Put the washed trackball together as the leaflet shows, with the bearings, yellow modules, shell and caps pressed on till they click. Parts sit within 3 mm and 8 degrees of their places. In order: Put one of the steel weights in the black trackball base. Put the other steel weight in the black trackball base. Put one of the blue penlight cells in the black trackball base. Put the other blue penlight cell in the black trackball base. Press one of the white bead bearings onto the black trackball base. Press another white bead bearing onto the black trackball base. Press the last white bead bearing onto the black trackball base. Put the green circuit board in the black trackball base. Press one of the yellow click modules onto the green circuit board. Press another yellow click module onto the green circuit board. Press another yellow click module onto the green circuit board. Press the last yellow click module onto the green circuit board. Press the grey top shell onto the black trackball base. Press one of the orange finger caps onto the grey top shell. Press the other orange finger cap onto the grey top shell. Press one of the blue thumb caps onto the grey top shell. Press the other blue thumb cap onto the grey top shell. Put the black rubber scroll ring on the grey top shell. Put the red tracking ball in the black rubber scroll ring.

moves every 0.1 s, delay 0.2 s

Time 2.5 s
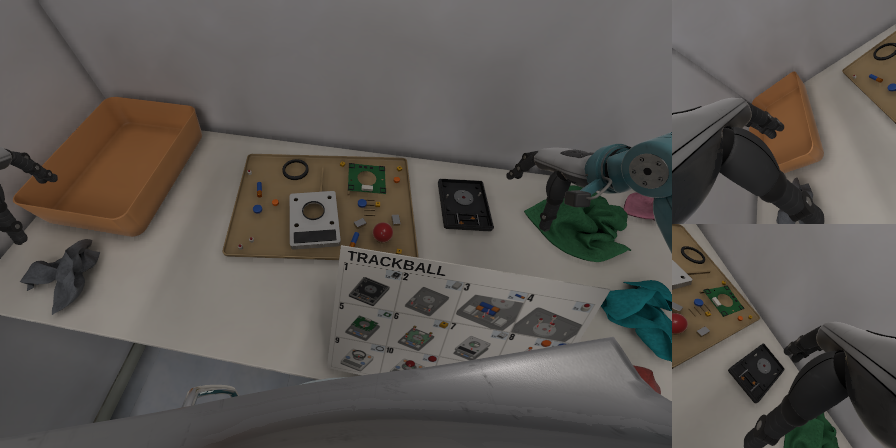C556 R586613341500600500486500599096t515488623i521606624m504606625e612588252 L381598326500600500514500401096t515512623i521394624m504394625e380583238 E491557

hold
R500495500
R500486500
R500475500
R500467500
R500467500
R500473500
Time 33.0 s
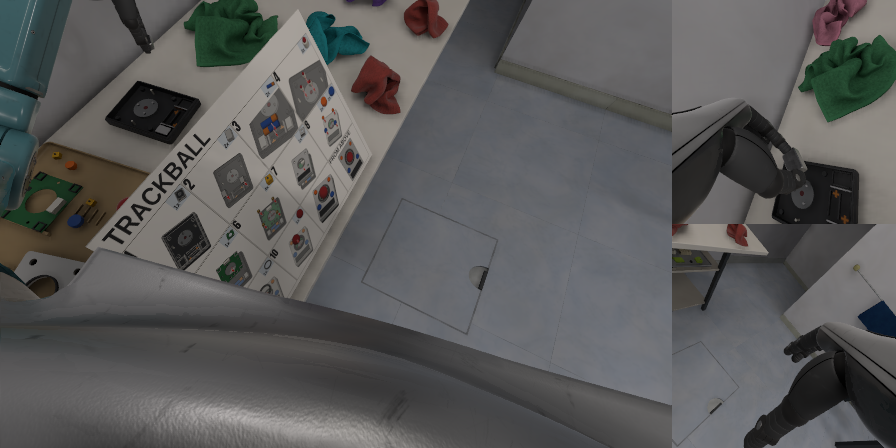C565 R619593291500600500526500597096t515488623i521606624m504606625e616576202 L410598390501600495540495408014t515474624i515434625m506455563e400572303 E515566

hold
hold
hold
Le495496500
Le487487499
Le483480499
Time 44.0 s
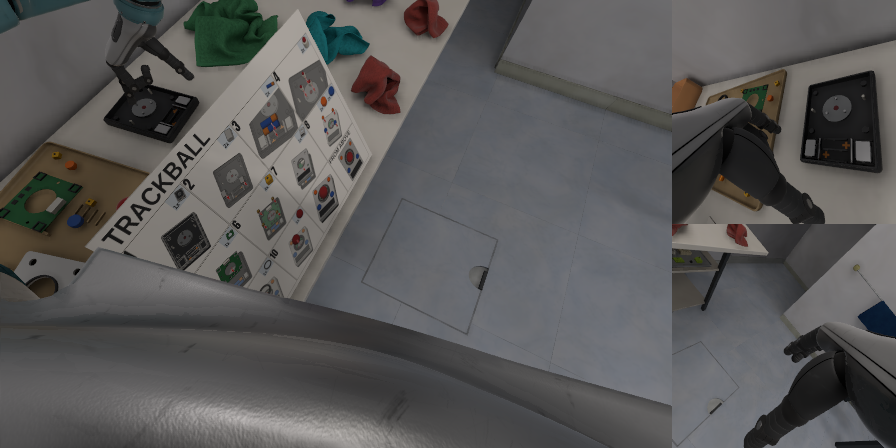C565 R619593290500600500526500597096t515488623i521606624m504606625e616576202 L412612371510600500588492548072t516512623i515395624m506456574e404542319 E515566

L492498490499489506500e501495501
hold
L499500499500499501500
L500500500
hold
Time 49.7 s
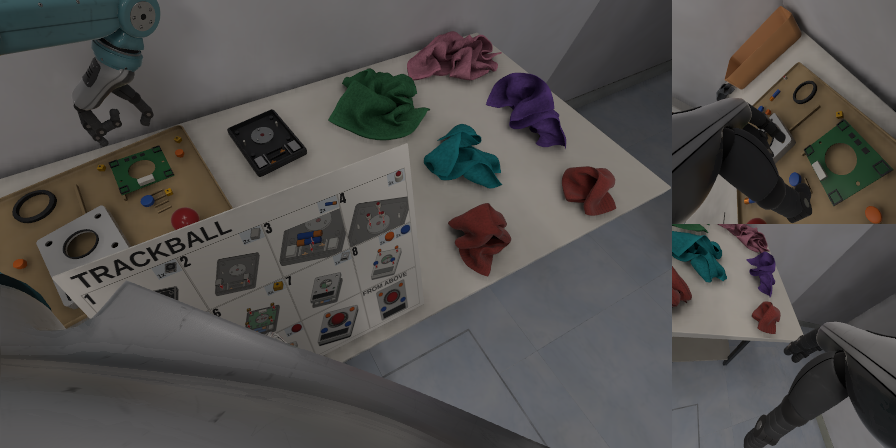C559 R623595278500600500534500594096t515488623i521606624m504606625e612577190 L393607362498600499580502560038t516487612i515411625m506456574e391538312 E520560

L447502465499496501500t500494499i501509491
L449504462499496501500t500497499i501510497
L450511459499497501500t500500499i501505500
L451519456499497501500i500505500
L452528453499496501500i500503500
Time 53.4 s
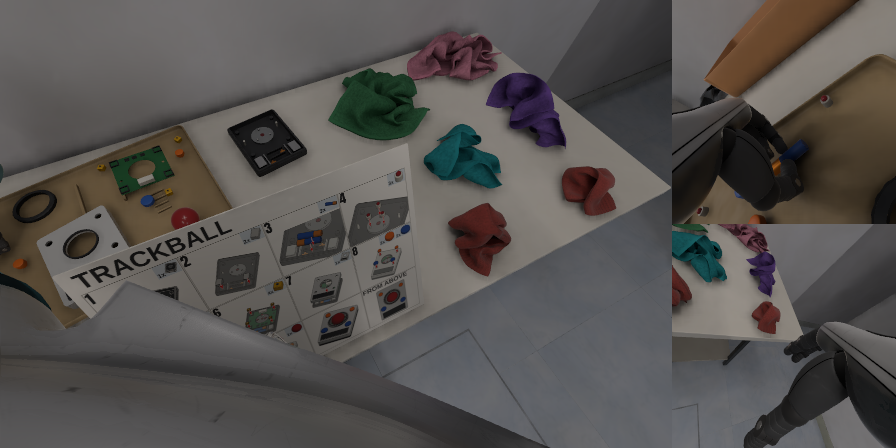C559 R623595278500600500534500594096t515488623i521606624m504606625e612578190 L332640312495600495570507571003t518467607i518442609m506457574e373541287 E520560

Lt500495497i501506496m500500497
Lt501492497i501507496
Lm500500497
Lt501493496m500500497
Lm500500497
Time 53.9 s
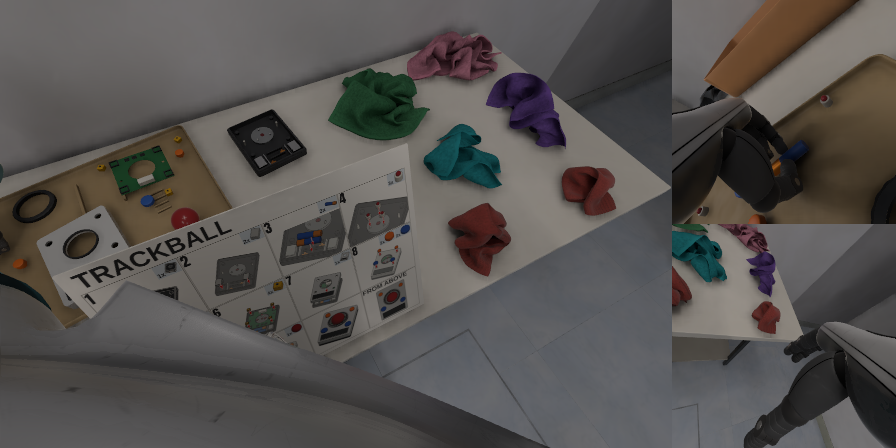C559 R623595278500600500534500594096t515488623i521606624m504606625e612578190 L332641312495600495571507571003t518467607i518443608m507456572e373541287 E520560

hold
Lm500500497
L500498500
L501493501m500500497
L507485503500502499500
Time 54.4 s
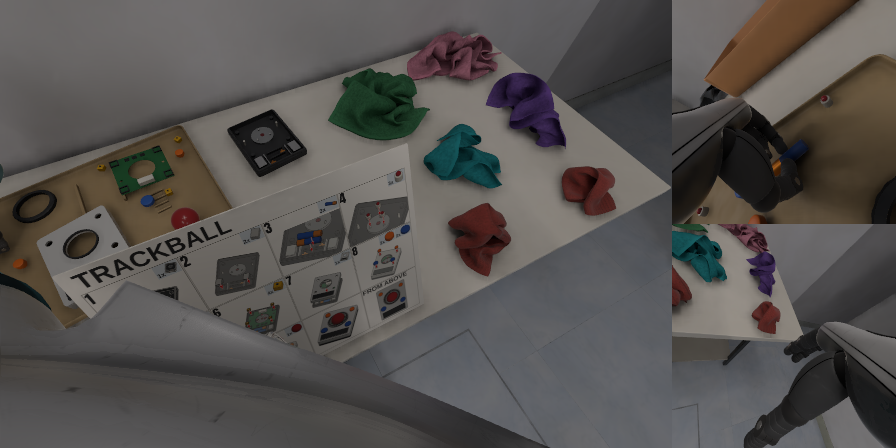C559 R623595278500600500534500594096t515488623i521606624m504606625e612578190 L332640312495600495571507570003t518467607i518443608m507456567e373541287 E520560

L515475507500506498500m500500497e491489480
Re499498499 L527475513500511498500e493489481
L540483519500516498500
L550492525500520497500m500499499
L556497529500522496500
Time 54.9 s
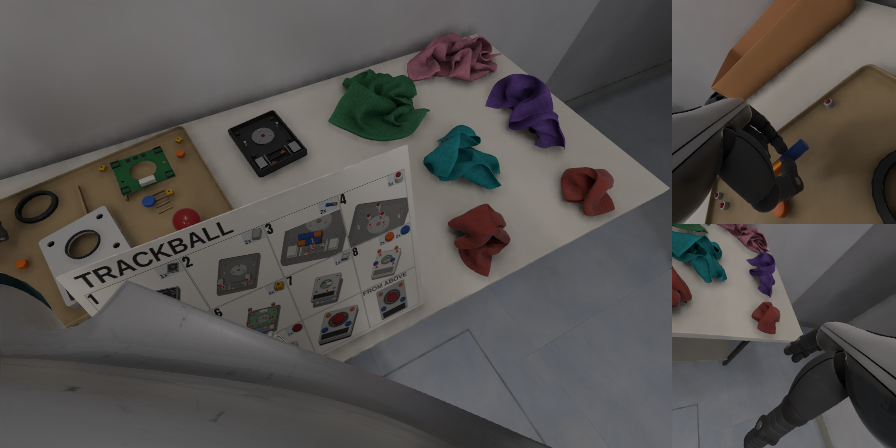C559 R623595278500600500534500594096t515488623i521606624m504606625e612578190 L341632316497600495579505562003t518467607i518443608m507456564e370538279 E520560

L559500529499523496500
L560501528499523496500
L559500529499523496500
L558500529498523496500
L559500529498523496500
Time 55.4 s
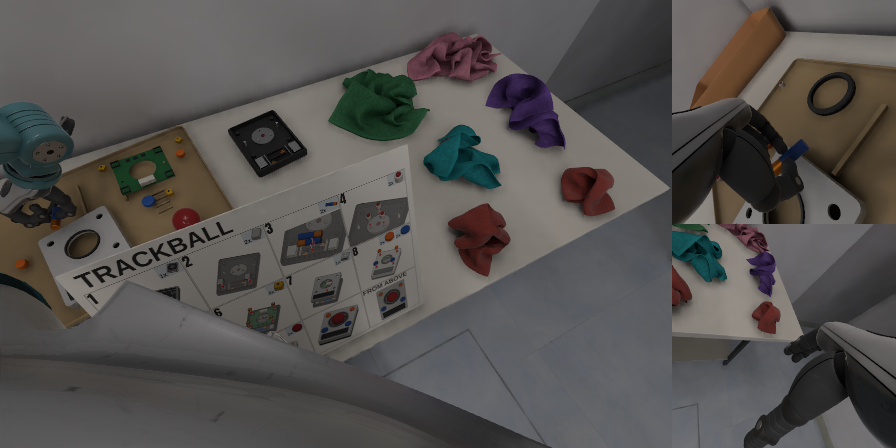C559 R623595278500600500534500594096t515488623i521606624m504606625e612578190 L372630331501600495597500524003t518467607i518443608m507455563e373539288 E520560

L559500529498523496500
L559500529498523496500
L559500529497523497500
L559500530497523497500
L559500530497523497500
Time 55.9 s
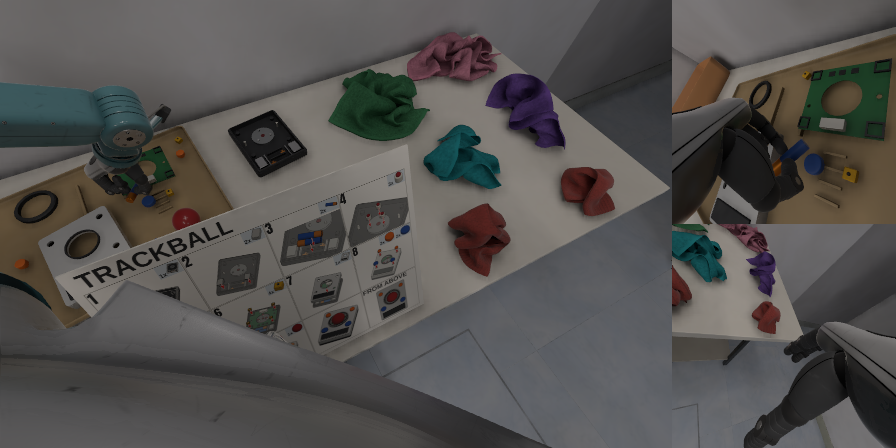C559 R623595278500600500534500594096t515488623i521606624m504606625e612578190 L404630346504599489598494482003t518467607i518443608m507455563e384543305 E520560

L559499529498523498500
L559499529497523498500
L560500529497523498500
L560500529497523498500
L557500528497522499500e543502522
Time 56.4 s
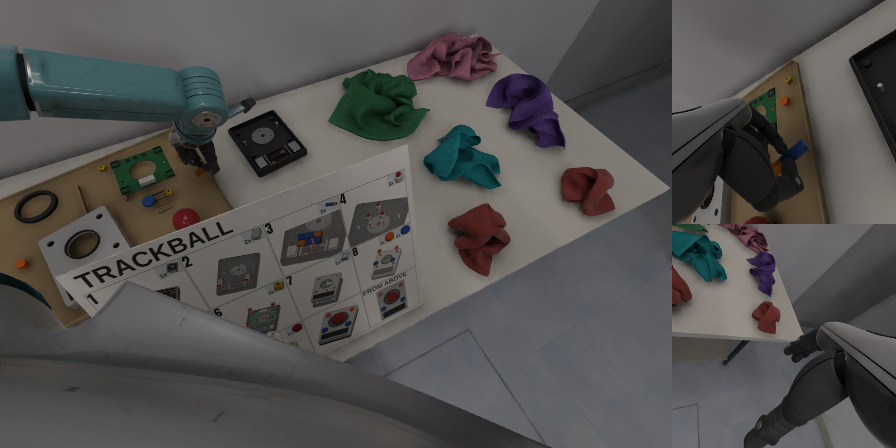C559 R623595278500600500534500594096t515488623i521606624m504606625e612578190 L436630362502598482581488443003t518467607i518443608m507455563e404547320 E520560

L552500526497520499500e542501518
L542502521498516499500e535503512
L529506514499511499500
L515509507500506500500
L506507503
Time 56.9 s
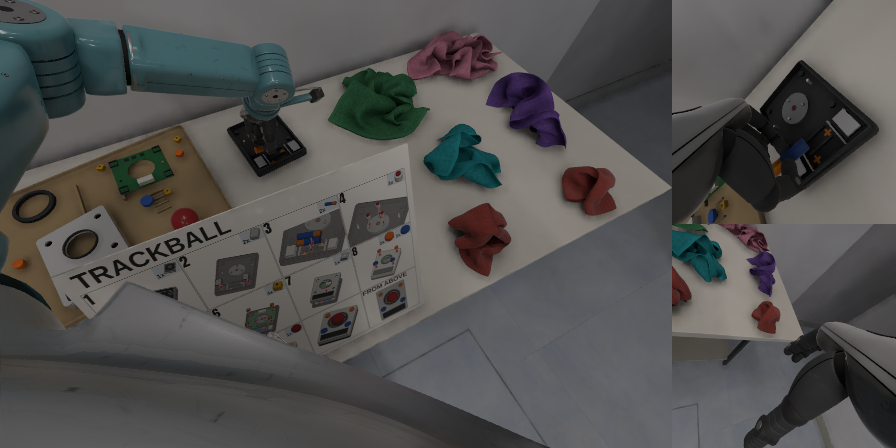C559 R623594278500600500534500594096t515488623i521606624m504606625e612577190 L462630374496597476556483419003t519467607i518443608m507455563e424549328 E520560

L501505501
L500502500
hold
hold
hold
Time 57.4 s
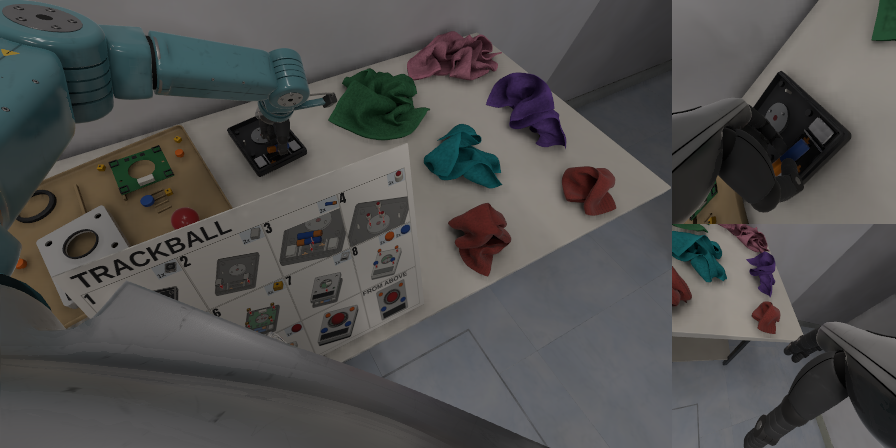C559 R623594278500600500534500594096t515488623i521606624m504606625e612577190 L465633376495597476553483417003t519467607i518443608m507455563e426550328 E520560

L499501500501500498500
L498503499503501495500t499493496
L497504499503501494500
L499504499
L500504500
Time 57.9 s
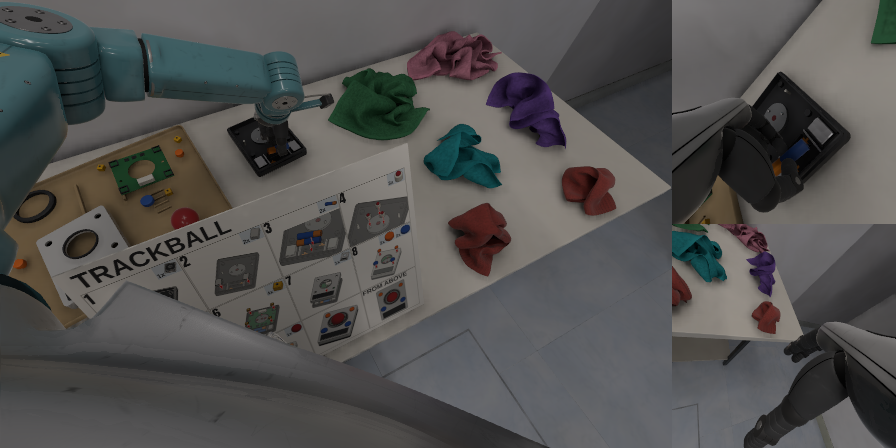C559 R623594278500600500534500594096t515488623i521606624m504606625e612577190 L465634376500598479551482416003t518467607i518442608m507455563e422550327 E520560

L501504500
L500504500
L500504500
L500504500
L500504500
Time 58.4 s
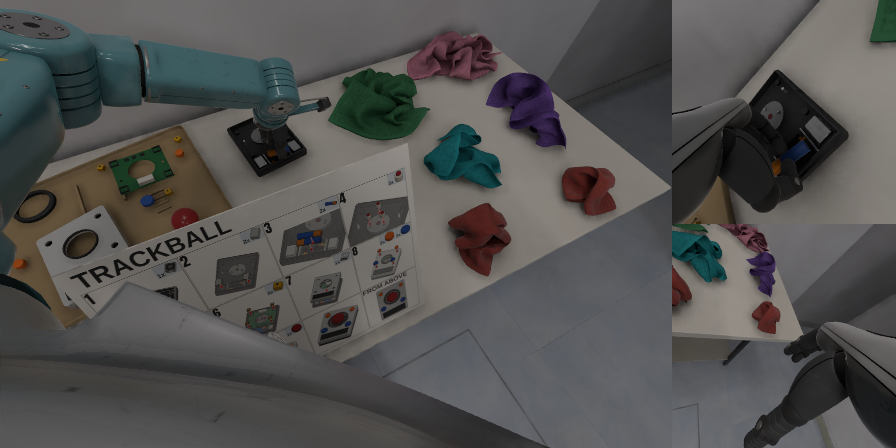C559 R623594278500600500534500594096t515488623i521606624m504606625e612578190 L465636376501598480551482416003t518467607i518442608m507455563e423551327 E520560

L500504500
L500504500
L500504500
L500504500
L500504500
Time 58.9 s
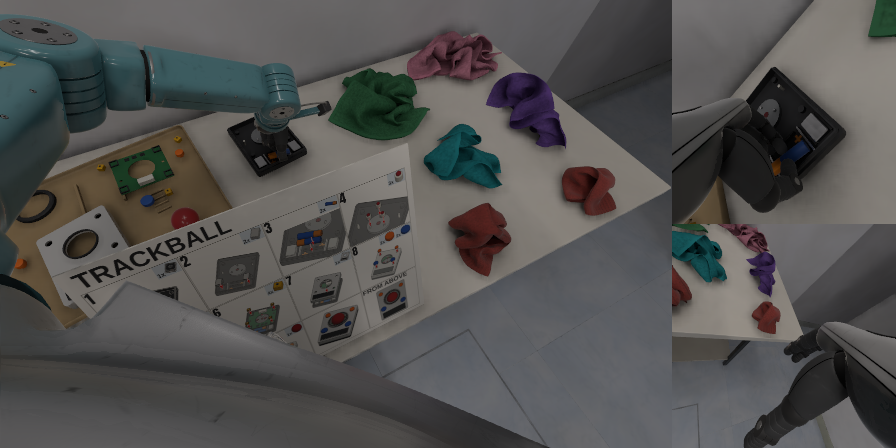C559 R623594278500600500534500594096t515488623i521606624m504606625e612577190 L465638376501598480551482416003t518467607i518442608m507455563e423553327 E520560

L500504500
L500503500
L500500500
hold
hold
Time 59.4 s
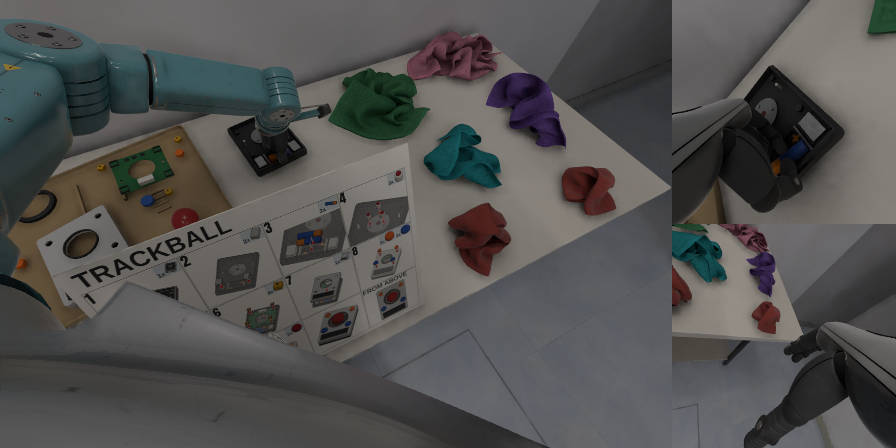C559 R623594278500600500534500594096t515488623i521606624m504606625e612577190 L465639376501598480551482416003t517467606i518442608m507455563e424553327 E520560

hold
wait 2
Lt500494497i502507496
L500500499t500497499i501503499
Lt500501500i500499500
hold
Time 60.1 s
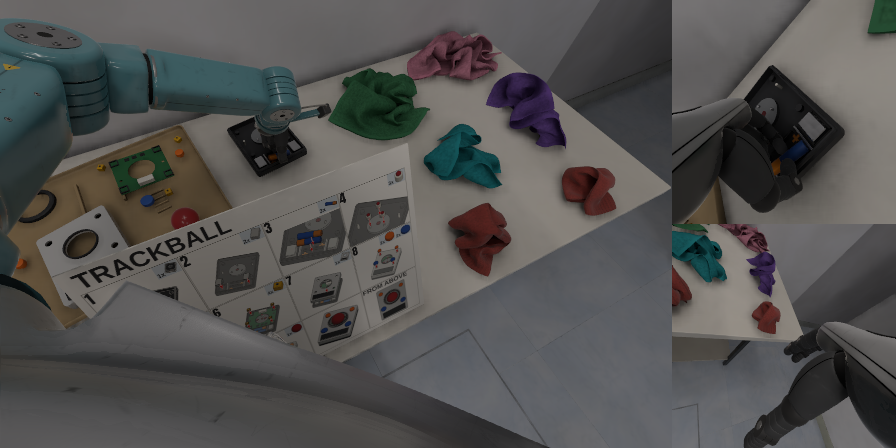C559 R623594278500600500534500594096t515488623i521606624m504606625e612577190 L465639376501598480551482416003t518467606i519442609m507455563e424553327 E520560

Lt500503501i499498500
Lt500503501i499497500
Lt500505502i499496500
Lt500504501
Lt500504500
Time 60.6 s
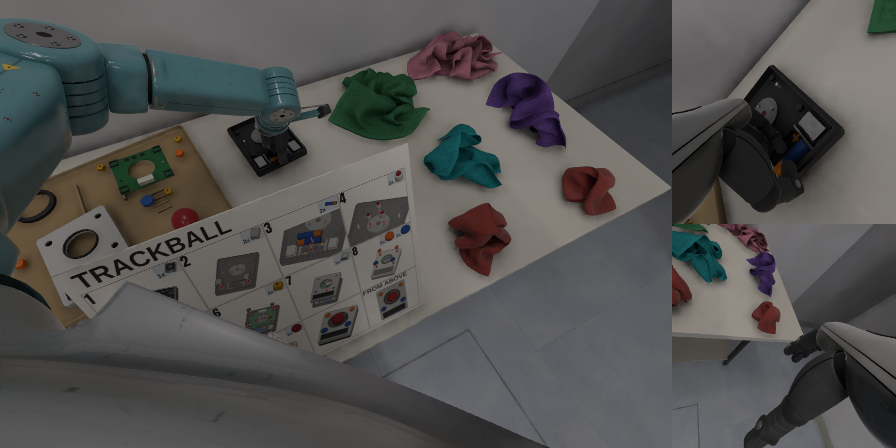C559 R623594278500600500534500594096t515488623i521606624m504606625e612577190 L465639375501598480551482416008t517470607i518439609m507455563e424553327 E520560

hold
Lt500502499
hold
Lt500499500
Lt500497500
L500497500t500497500
L500492500
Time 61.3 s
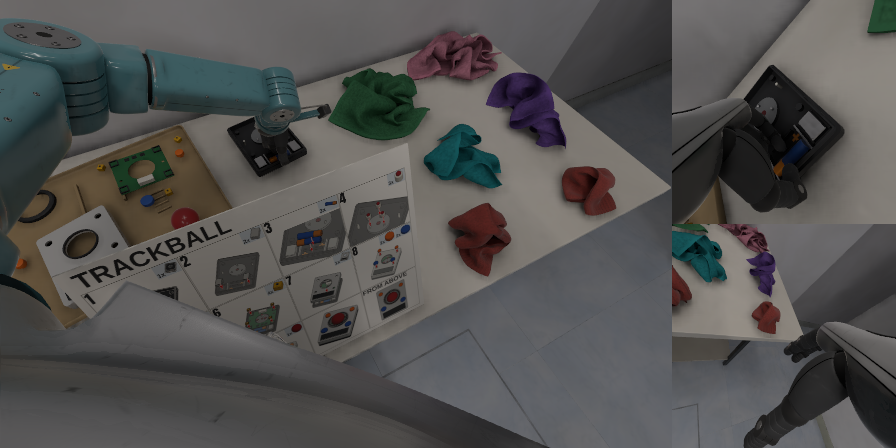C559 R623594278500600500534500594096t515488623i521606624m504606625e612577190 L465639375501598480551482416011t518473606i518437609m507455563e423553327 E520560

L500486500i500499499m500501504
L500482500t500499500m500501506
L500483500m500500506
L500487500m500500506
L500492500m500500505
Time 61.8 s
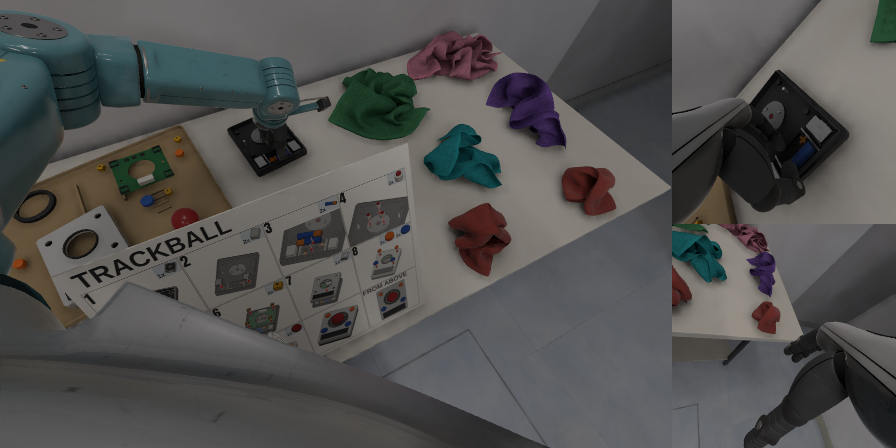C559 R623594278500600500534500594096t515488623i521606624m504606625e612577190 L465633375501598480551482416008t518470606i518436608m507456567e421550327 E520560

Lm500500504
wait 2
Li500500501
Lt501504506i499494508
Lt500514515i497480516
Lt501528518i497466515
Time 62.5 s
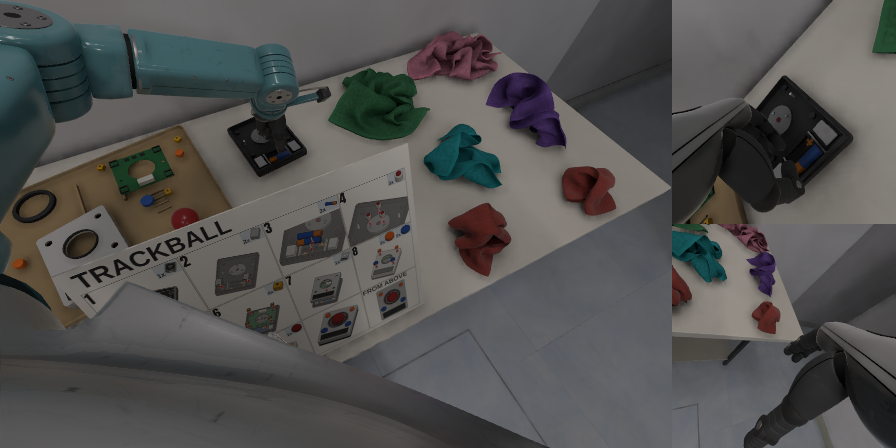C559 R623594278500600500534500594096t515488623i521606624m504606625e612577190 L465630375501598480551482416009t518470606i518436609m507456574e421549327 E520560

Lt498536510i499467506
Lt498526503
Lt497514498
Lt498506499
hold
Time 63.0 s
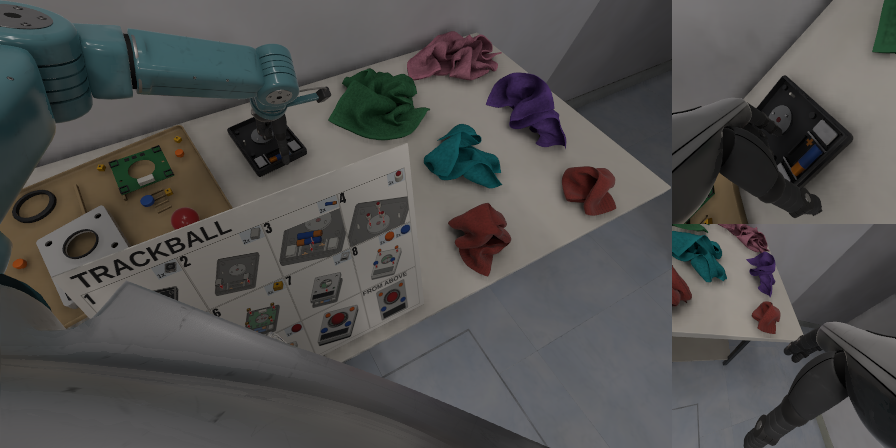C559 R623594278500600500534500594096t515488623i521606624m504606625e612577190 L465630375501598480551482416067t516508624i515396624m507456574e421549327 E520560

hold
hold
hold
L499495500
L499490499500502500500
L496483496501507500500
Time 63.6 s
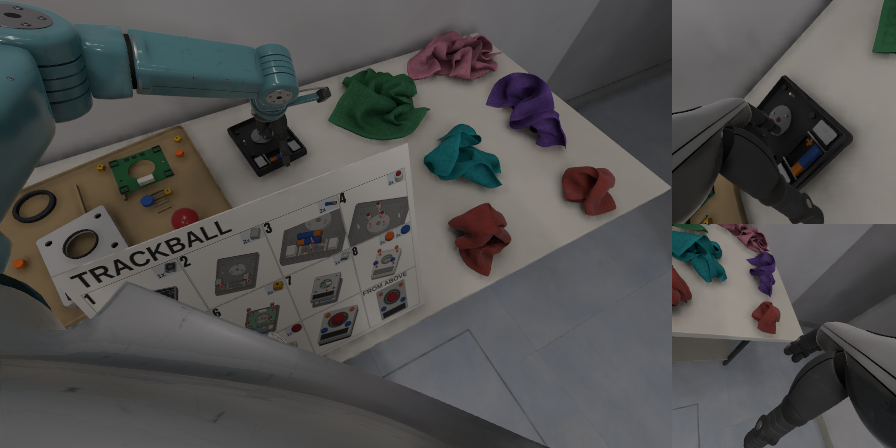C559 R623594278500600500534500594096t515488623i521606624m504606625e612577190 L465629375501598480551482416071t515512623i515395624m507456574e420549327 E520560

L493479491501514500500t500493502i500509502
L487483485501524500500t500487502i500515502e467484489
L483492480502533500500t500484501i500517501
L480498476502539499500i500512500
L478500474502543499500t500492499i500504500
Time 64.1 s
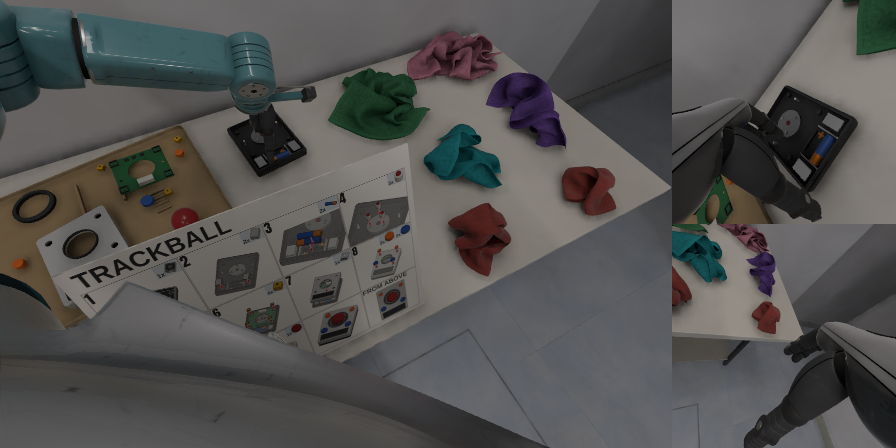C559 R623595278500600500534500594096t515488623i521606624m504606625e612578190 L459621369494598483520485403052t515500625i515409625m507456574e406542322 E520560

L477500472501544499500t500499500i500504500
L477500473501543498500t500494500i500508500m500500499
L478500475501540497500t500497500i500502500m500500501
L479501477500538497500t500492500i500505500m500500499
L480501478500535498500t500501500i500496500m500500501
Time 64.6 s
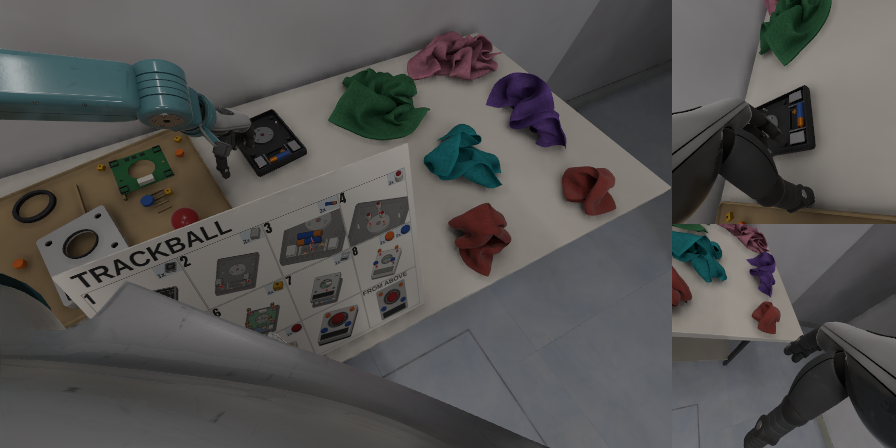C559 R623594278500600500534500594096t515488623i521606624m504606625e612578190 L447621356488599495445489417038t515491624i515419625m507456573e383540304 E520560

L482500481500533498500t500501500
L482501482499531498500
L482501482499532498500t500501500
L482500481499533498500
L481500479499535498500
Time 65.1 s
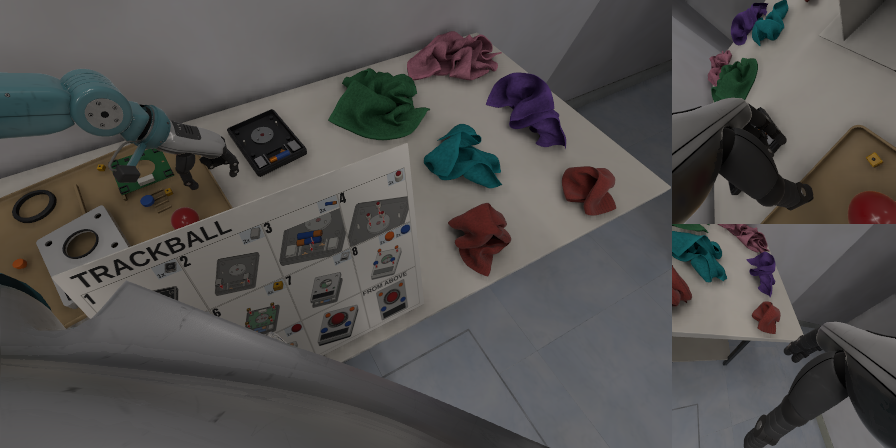C559 R623594278500600500534500594096t515488623i521606624m504606625e612577190 L438621345490600502407492465039t515490624i515416625m507456574e375539292 E520560

L479500477499539497500
L477500475498543497500
L477500475497544498500
L477500475497545499500
L476501474497545500500
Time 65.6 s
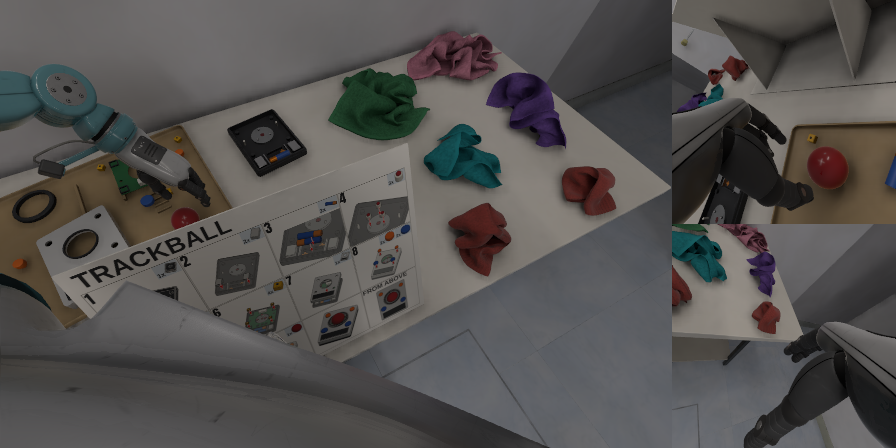C559 R623594278500600500534500594096t515488623i521606624m504606625e612577190 L427621333498600505407497536040t515491625i515416625m507456574e374538290 E520560

L476504475497544500500
L477511477497541501500e506500513
L480517480497536501500
L485521486498527501500
L490523490498517502500
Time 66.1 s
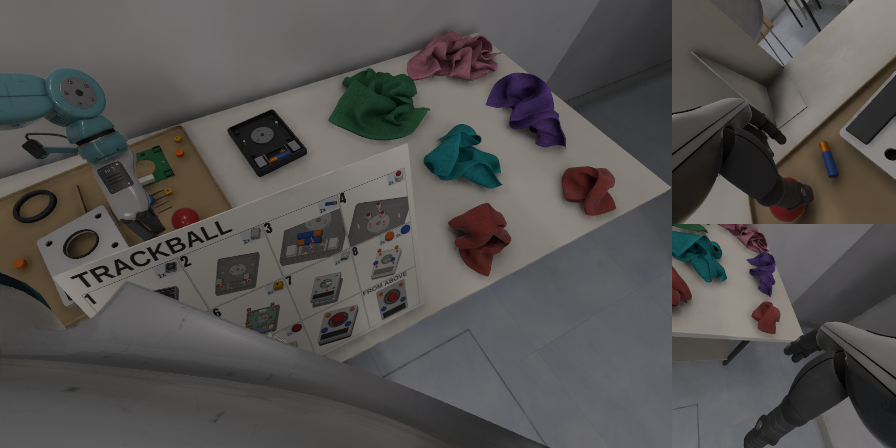C559 R623595278500600500534500594096t515488623i521606624m504606625e612578190 L415625320502600500457500590040t515491625i515416625m507456574e376539294 E520560

L495516496499508502500
L498508499500503501500
L500503500
hold
hold
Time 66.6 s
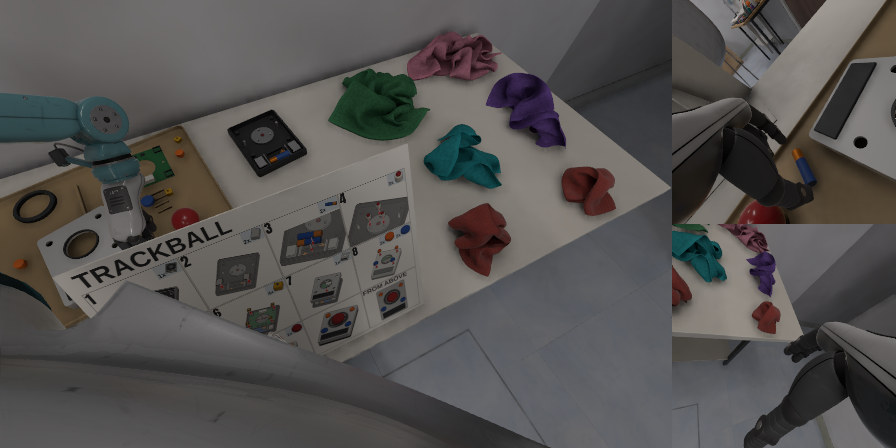C559 R623595278500600500534500594096t515488623i521606624m504606625e612578190 L412632317500600499472502596040t515491625i515416625m507456574e379541298 E520560

L500500500
L499501500
L498503499500501500500
L498504499
L499505500500501500500
L499505500
L500505500
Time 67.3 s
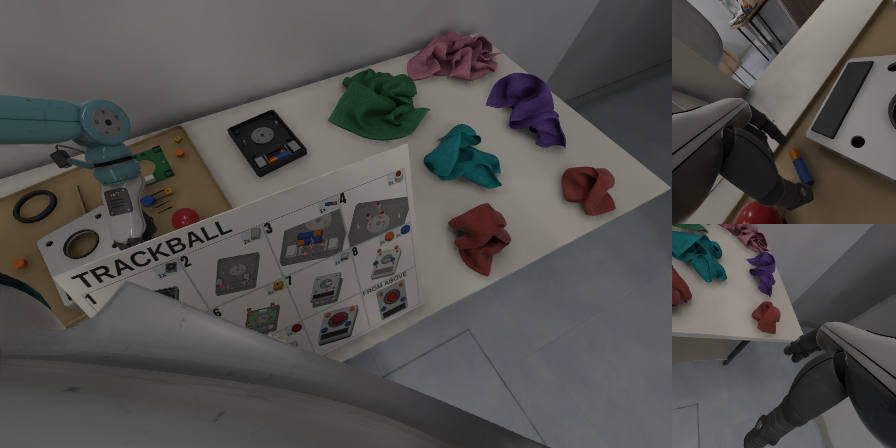C559 R623595278500600500534500594096t515488623i521606624m504606625e612578190 L412634317500600498473502596040t515491625i515416625m507456574e379542298 E520560

L500505500
L500505500
L500505500
L500505500
L500505500
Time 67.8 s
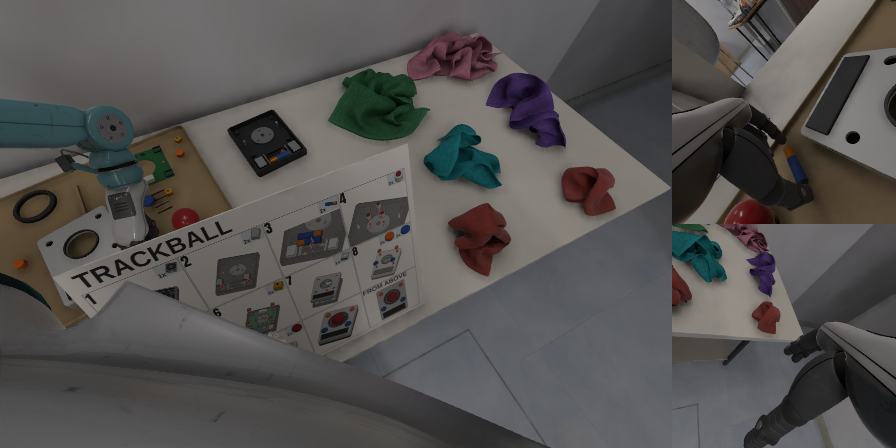C559 R623595278500600500534500594096t515488623i521606624m504606625e612578190 L412636317500600498474502596040t515491625i515416625m507456574e380542299 E520560

L500504500
L500500500
hold
hold
hold
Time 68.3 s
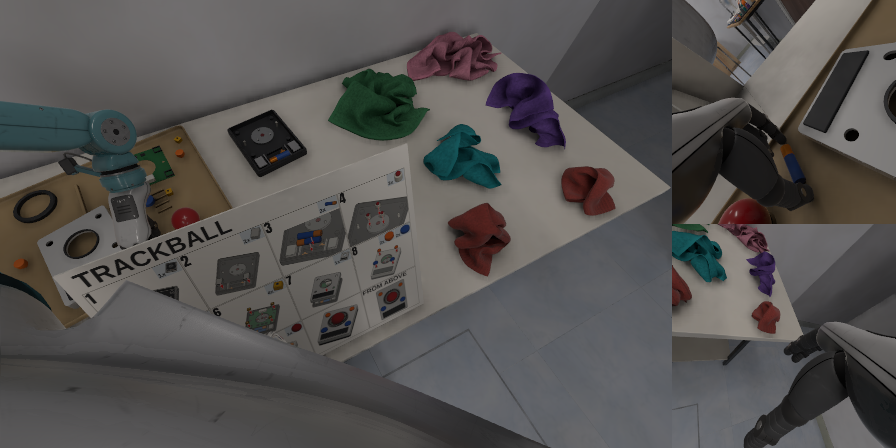C559 R623595278500600500534500594096t515488623i521606624m504606625e612578190 L412637317500600499474501596040t515491624i515416625m507456574e380543300 E520560

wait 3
L500499500t500498500i500503500
Lt500495500i500505500
Li500505500
Lt500496500i500505500
Lt500497500i500505500
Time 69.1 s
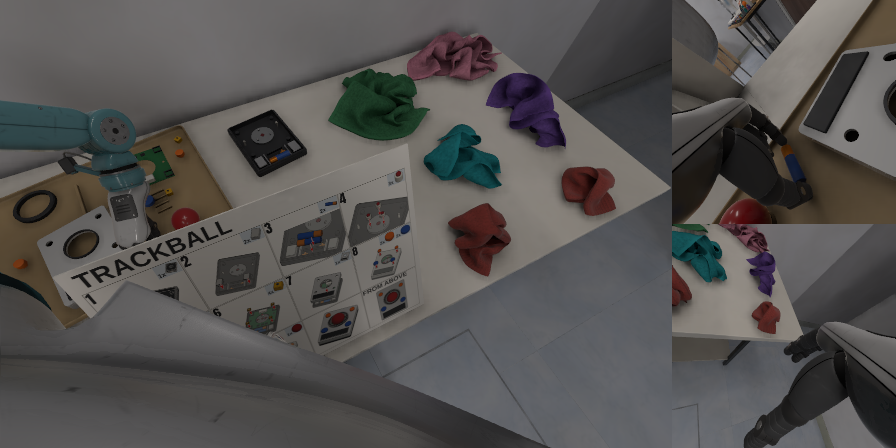C559 R623595278500600500534500594096t515488623i521606624m504606625e612578190 L412637317500600498474501596034t515487625i515420625m507456574e380543299 E520560

Lt500497500i500505500
Lt500501500i500501500
Lt500496499i500504499m500500499
Lt501490499i501509499m500500497
Lt501486498i502512498
Lm500500497
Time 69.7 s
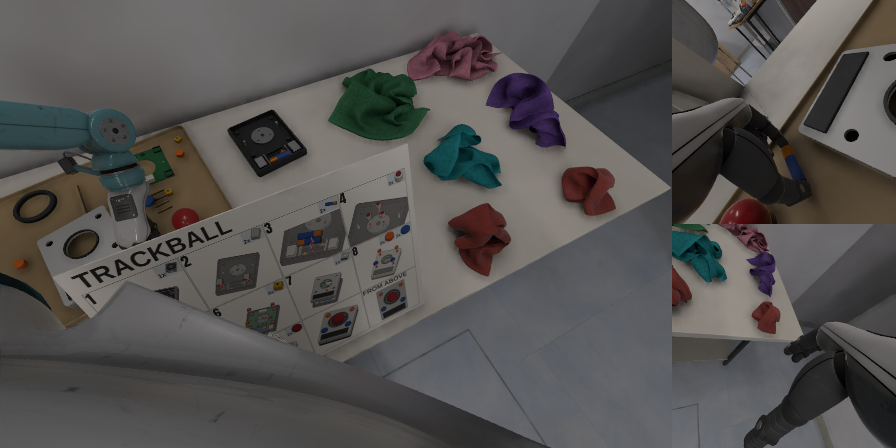C559 R623595278500600500534500594096t515488623i521606624m504606625e612578190 L412637317500600498474502596031t515486624i515424625m507456574e380543299 E520560

Lt500486498i501514498m500500497
Lm500500497e499503498
Lt501487498m500500497e498506496
Lm500500497e497508494
hold
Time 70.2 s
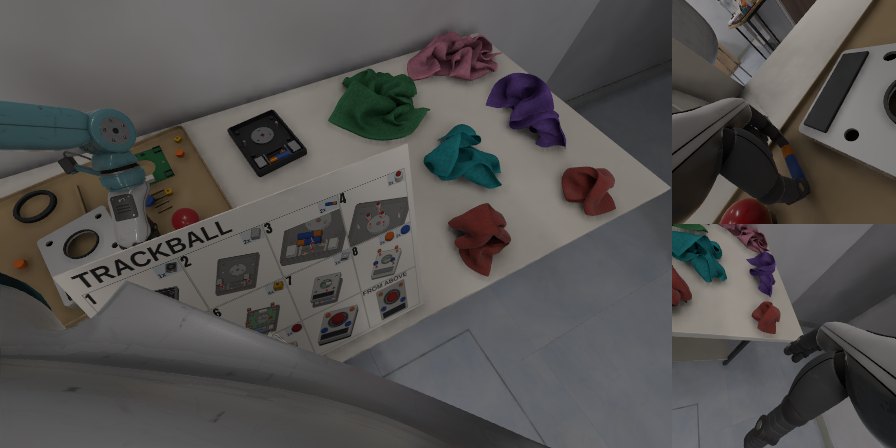C559 R623595278500600500534500594096t515488623i521606624m504606625e612578190 L412637317500600499474501596029t515484624i515424625m507456569e380544299 E520560

Lm500500497e498507495
hold
Le498508494
Lt501486498m500499498
Le498509494
